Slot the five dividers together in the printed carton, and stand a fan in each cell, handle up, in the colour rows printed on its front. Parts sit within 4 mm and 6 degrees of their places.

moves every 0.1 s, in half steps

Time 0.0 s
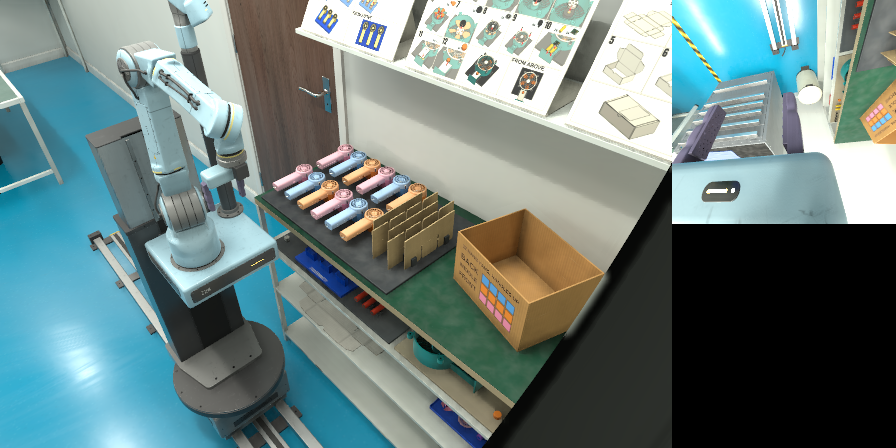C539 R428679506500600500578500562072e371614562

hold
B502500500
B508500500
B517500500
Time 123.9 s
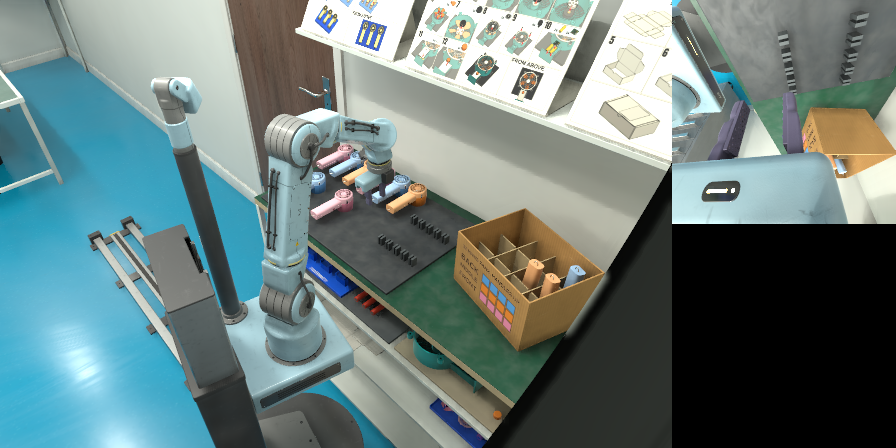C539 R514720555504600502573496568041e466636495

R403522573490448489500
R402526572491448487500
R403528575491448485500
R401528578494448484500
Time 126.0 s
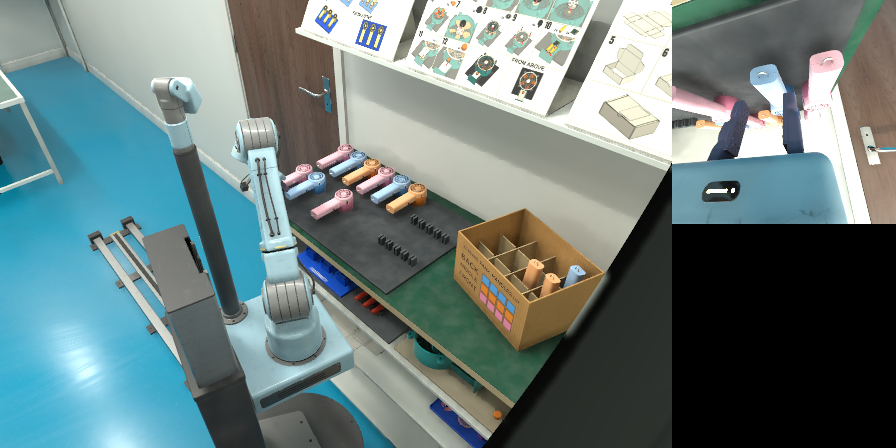C539 R434748618537588529437500578041e438658539

R501500498
hold
hold
hold
R504512502509500489511
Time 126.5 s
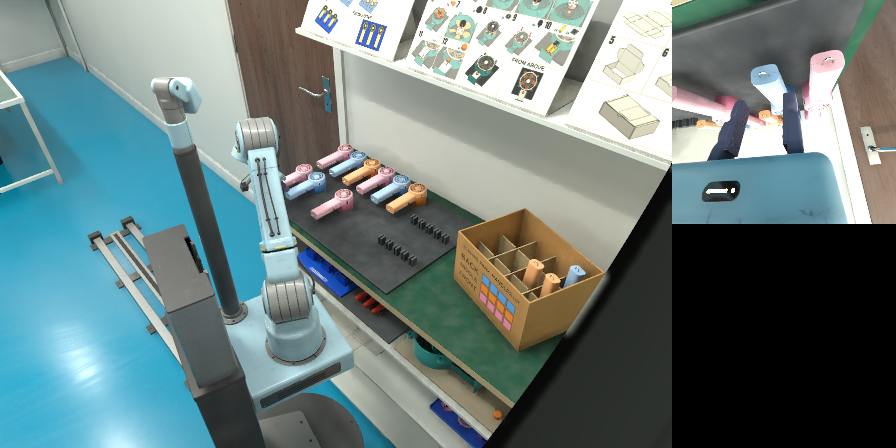C539 R434748618537588529437500578041e438658539

R505526504520500476500
R505534504525500469500
R509532504526500468500
R509528504522500470500
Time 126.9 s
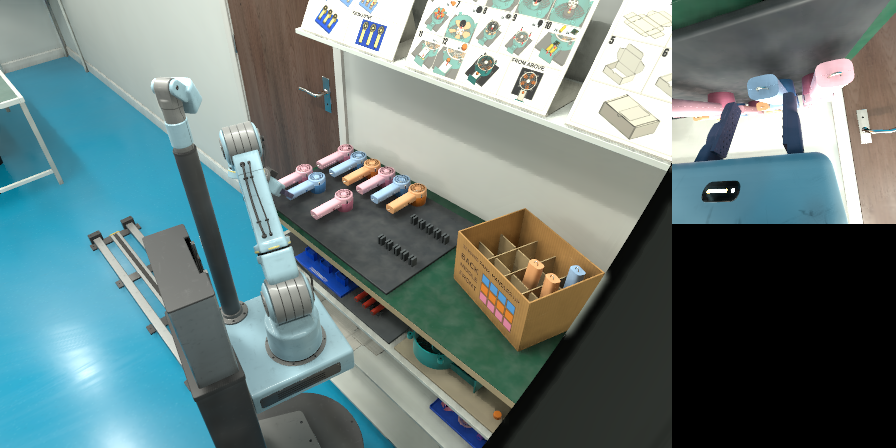C539 R436754619553573543437500578052e425662540

R510524507520500476500
R515522507513500486500
R515518505
R512512503501500498500
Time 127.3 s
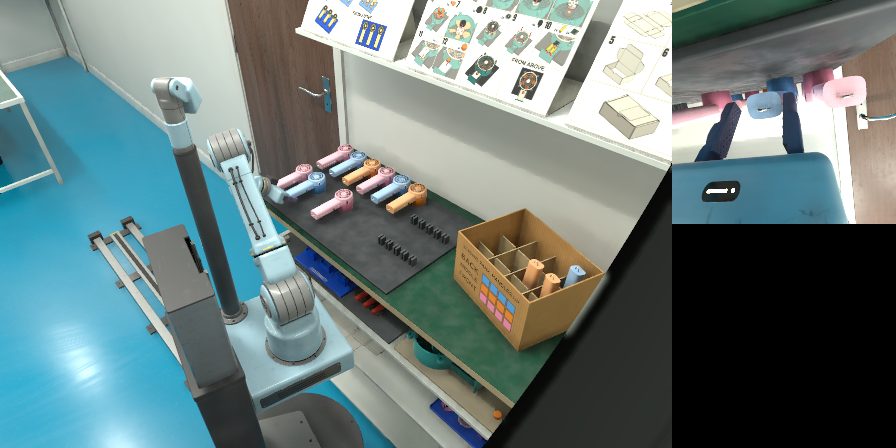C539 R439759620561562549437500578052e418667542

hold
hold
hold
R500500500500500500460
R500500500500500500460
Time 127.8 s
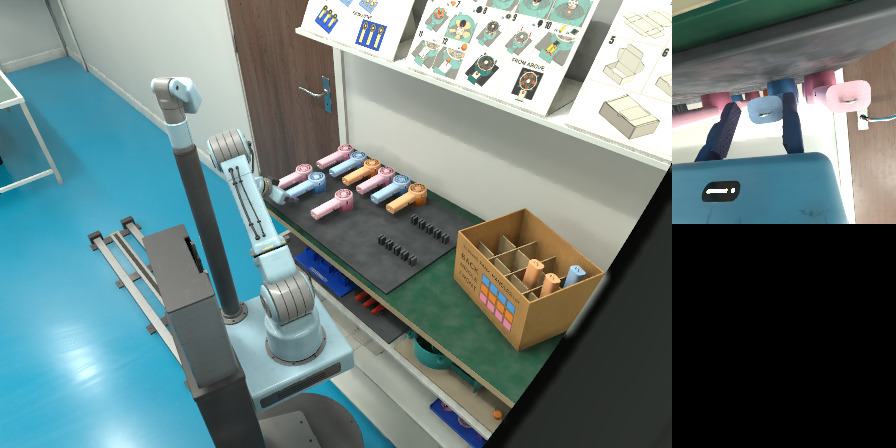C539 R439760621561562549437500578052e418667542

R500500500500500500460
R500500500500500500460
R500500500500500500490
R500500500500500500490
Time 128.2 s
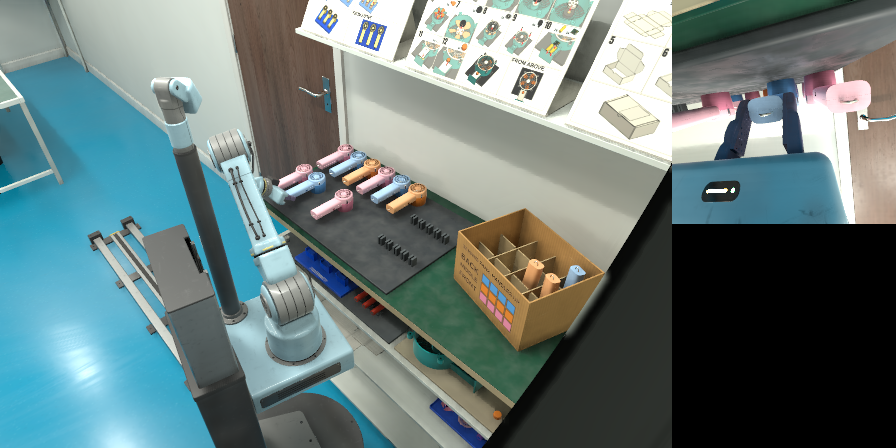C539 R439760621561562549437500578035e418667542

R500500500500500500490
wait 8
R502470501490500513500
R505438502480500526500
R509418504474500532500
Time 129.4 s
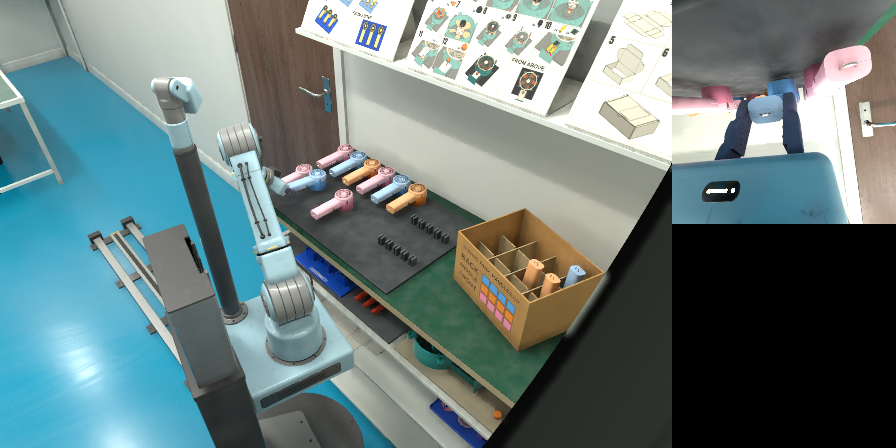C539 R440751621553573543438500578035e426662540

R510412507474500534500
R514404508473500536500
R516398507471502540500
R521400498471508540500
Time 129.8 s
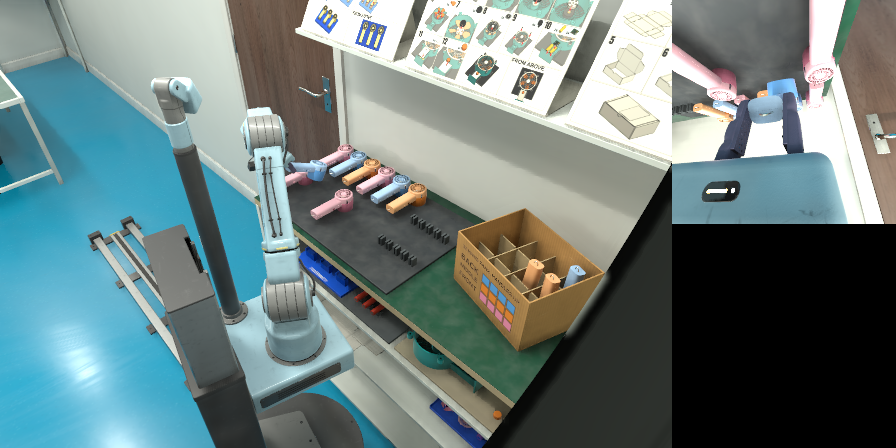C539 R443730622530592524439499580035e444655536

R529406474474520543500
R538418449480536544500
R547438429486548540500
R550456419491552533500
